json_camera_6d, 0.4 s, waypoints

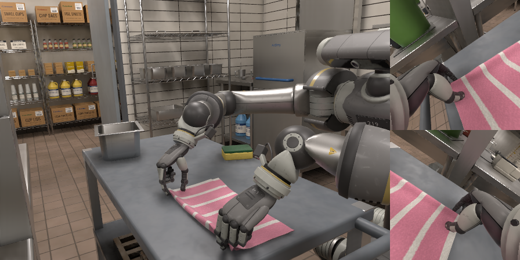R -50 149 767, 14 99 6, -88 15 -45, 17, tips 13 19 104, 13 60 105, 5 36 62, -9 34 55, -18 33 49. L 69 198 546, -5 91 41, 89 -15 44, 17, tips 13 -19 104, 13 -60 106, 5 -37 62, -8 -34 55, -18 -33 50. Camera 1201, -4 -97 -24
{"right": {"position": [-0.050, 0.149, 0.767], "rotation": [0.449, -0.014, -0.893, -0.882, 0.154, -0.446], "gripper": 0.017, "thumb": [0.013, 0.019, 0.104], "index": [0.013, 0.060, 0.105], "middle": [0.005, 0.036, 0.062], "ring": [-0.009, 0.034, 0.055], "little": [-0.018, 0.033, 0.049]}, "left": {"position": [0.069, 0.198, 0.546], "rotation": [-0.462, -0.388, 0.797, 0.885, -0.149, 0.440], "gripper": 0.017, "thumb": [0.013, -0.019, 0.104], "index": [0.013, -0.060, 0.106], "middle": [0.005, -0.037, 0.062], "ring": [-0.008, -0.034, 0.055], "little": [-0.018, -0.033, 0.050]}}

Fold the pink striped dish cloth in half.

{"right": {"position": [-0.074, 0.125, 0.748], "rotation": [0.442, -0.013, -0.897, -0.885, 0.154, -0.438], "gripper": 0.031, "thumb": [0.013, 0.009, 0.104], "index": [0.013, 0.070, 0.105], "middle": [0.005, 0.037, 0.062], "ring": [-0.009, 0.034, 0.055], "little": [-0.018, 0.032, 0.050]}, "left": {"position": [0.045, 0.173, 0.527], "rotation": [-0.462, -0.386, 0.798, 0.886, -0.153, 0.438], "gripper": 0.030, "thumb": [0.013, -0.009, 0.104], "index": [0.013, -0.069, 0.106], "middle": [0.005, -0.037, 0.061], "ring": [-0.008, -0.034, 0.055], "little": [-0.018, -0.033, 0.050]}}
